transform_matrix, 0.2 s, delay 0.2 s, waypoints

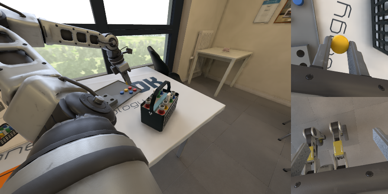R 351 -198 1047, 0 0 -100, 0 -100 0, 110. L 264 548 942, 31 3 -95, 8 -100 -1, 29. Base. Head 58 36. Camera 86 74 1192, 43 69 -59, 85 -53 0
right matrix: 1.000 0.000 0.000 0.351 0.000 -1.000 -0.001 -0.198 0.000 0.001 -1.000 1.047; gripper: 0.110
left matrix: 0.948 0.075 0.309 0.264 0.069 -0.997 0.030 0.548 0.310 -0.007 -0.951 0.942; gripper: 0.029
base: 0.000 0.000 0.000
head: 1.012 0.627

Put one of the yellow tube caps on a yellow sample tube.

right matrix: 1.000 0.000 0.000 0.351 0.000 -1.000 0.000 -0.198 0.000 0.000 -1.000 1.047
left matrix: 0.951 0.006 0.311 0.281 0.005 -1.000 0.002 0.508 0.311 -0.001 -0.951 0.964; gripper: 0.000
base: -0.001 0.000 0.000
head: 1.010 0.627
